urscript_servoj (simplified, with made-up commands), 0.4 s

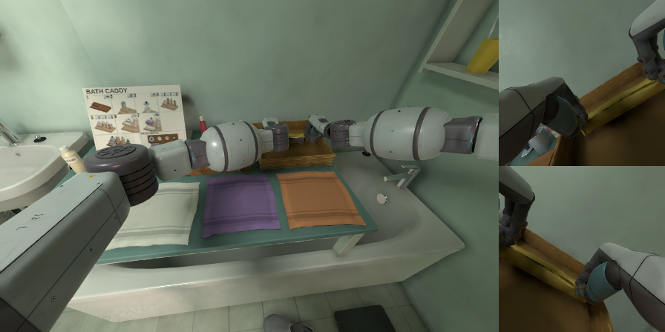R joints -54 127 62 87 7 -29 100, 966 -371 62, 50 0 -86, 86 1 50, 0, tips 22 46 154, 29 64 155, 7 62 154. L joints 108 7 -91 73 9 -67 87, 963 -173 62, 50 0 -87, -87 -1 -50, 0, tips 21 -49 153, 29 -66 156, 5 -61 153. Torso joints 370. Base. Head -6 41. Camera 240 -8 527, 75 -7 -66, -10 -100 0
right: servoj([-0.9430, 2.2084, 1.0800, 1.5185, 0.1257, -0.5038, 1.7369])
right: rq_move(255)
right: set_thumb([0.022, 0.046, 0.154])
right: set_index([0.029, 0.064, 0.155])
right: set_middle([0.007, 0.062, 0.154])
left: servoj([1.8770, 0.1263, -1.5828, 1.2822, 0.1655, -1.1662, 1.5259])
left: rq_move(255)
left: set_thumb([0.021, -0.049, 0.153])
left: set_index([0.029, -0.066, 0.156])
left: set_middle([0.005, -0.061, 0.153])
set_torso([0.370])
set_base([0.000, 0.000, 0.0000])
set_head([-0.0995, 0.7221])

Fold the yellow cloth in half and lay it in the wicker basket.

right: servoj([-0.9416, 2.2095, 1.0301, 1.5350, 0.0435, -0.5155, 1.8352])
right: set_thumb([0.026, 0.081, 0.138])
right: set_index([0.028, 0.038, 0.143])
right: set_middle([0.007, 0.052, 0.148])
left: servoj([1.8551, 0.1324, -1.5958, 1.3011, 0.1404, -1.1769, 1.5495])
left: set_thumb([0.026, -0.081, 0.138])
left: set_index([0.029, -0.041, 0.144])
left: set_middle([0.007, -0.052, 0.148])
set_torso([0.368])
set_base([0.000, 0.000, -0.0001])
